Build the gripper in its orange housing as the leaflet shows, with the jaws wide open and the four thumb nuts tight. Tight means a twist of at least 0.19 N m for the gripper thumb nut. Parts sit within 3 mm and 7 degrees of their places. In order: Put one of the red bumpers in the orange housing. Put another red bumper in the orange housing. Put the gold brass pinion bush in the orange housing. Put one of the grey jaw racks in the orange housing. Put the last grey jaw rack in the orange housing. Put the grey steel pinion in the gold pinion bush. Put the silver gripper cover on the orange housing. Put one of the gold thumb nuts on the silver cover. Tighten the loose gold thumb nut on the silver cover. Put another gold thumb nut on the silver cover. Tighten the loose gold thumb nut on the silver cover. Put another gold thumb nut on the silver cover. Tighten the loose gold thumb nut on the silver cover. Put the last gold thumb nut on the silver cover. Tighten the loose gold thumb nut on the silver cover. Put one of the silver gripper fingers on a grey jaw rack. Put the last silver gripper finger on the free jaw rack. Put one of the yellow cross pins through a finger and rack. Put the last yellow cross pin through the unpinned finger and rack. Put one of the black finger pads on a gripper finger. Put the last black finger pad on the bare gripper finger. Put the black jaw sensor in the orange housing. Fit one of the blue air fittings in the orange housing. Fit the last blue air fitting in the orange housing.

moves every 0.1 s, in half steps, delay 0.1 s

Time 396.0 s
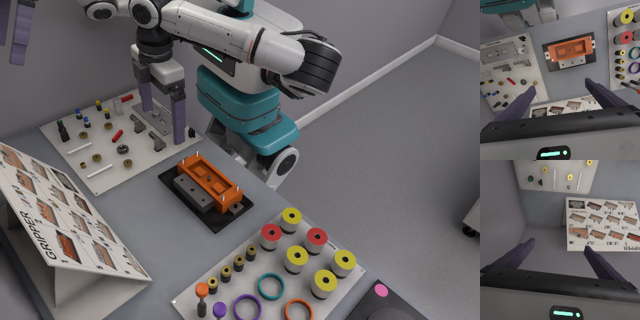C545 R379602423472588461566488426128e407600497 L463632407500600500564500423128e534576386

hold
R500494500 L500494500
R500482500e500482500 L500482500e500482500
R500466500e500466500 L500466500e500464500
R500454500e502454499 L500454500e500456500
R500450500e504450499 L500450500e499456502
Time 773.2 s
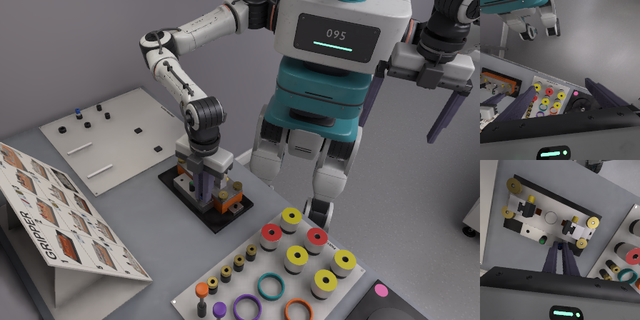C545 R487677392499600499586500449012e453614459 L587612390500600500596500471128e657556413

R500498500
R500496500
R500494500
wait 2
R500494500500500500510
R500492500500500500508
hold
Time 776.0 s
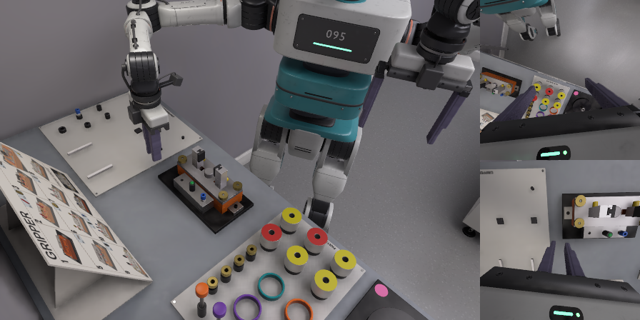C545 R450670422500600500554500416023e438607494 L587612390500600500596500471128e657556413

R417504563500528500500
R418504565500528500500
R418504565502528501500
R418504565502528501500
R419504562500528500500
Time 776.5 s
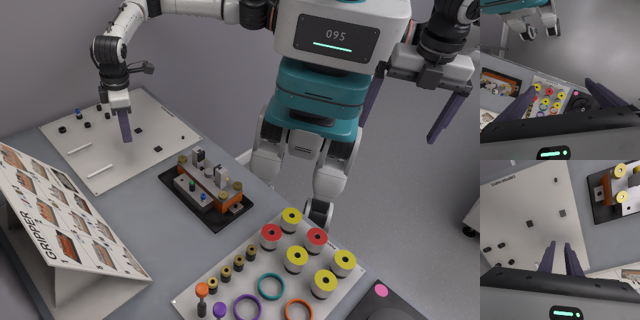C545 R427671439500600500530500405023e437603512 L587612390500600500596500471128e657556413

R418504565500528500500
R417504563501530502500
R417506563501530502500
R418506565500528500500
R418504565500528500500
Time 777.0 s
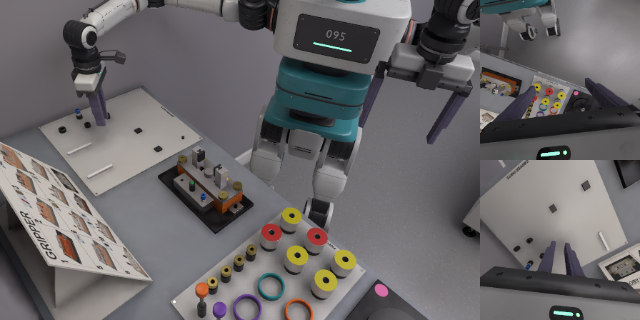C545 R405672457500600500503500400023e439600523 L587612390500600500596500471128e657556413

R420504564501528502500
R418504565501528502500
R421506562501526502500
R443512544501520502500
R465516526501512502500
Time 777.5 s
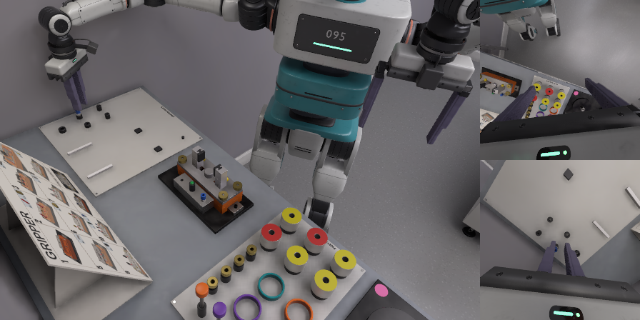C545 R383674474501600500478500403023e439599524 L587612390500600500596500471128e657556413

R481514513501506502500
R489510507501504502500
R495506503
hold
hold
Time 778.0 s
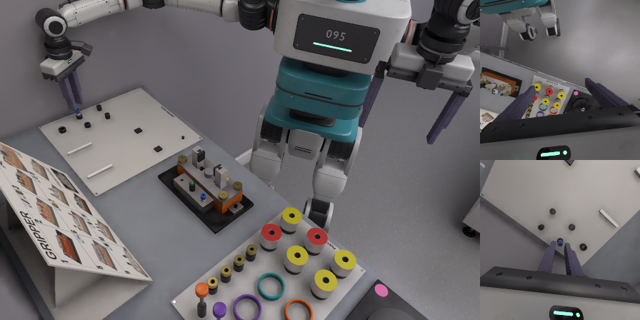C545 R379677477500600500473500404023e439600523 L587612390500600500596500471128e657556413

hold
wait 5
R498518501
R498534499
R499530498
R501518498
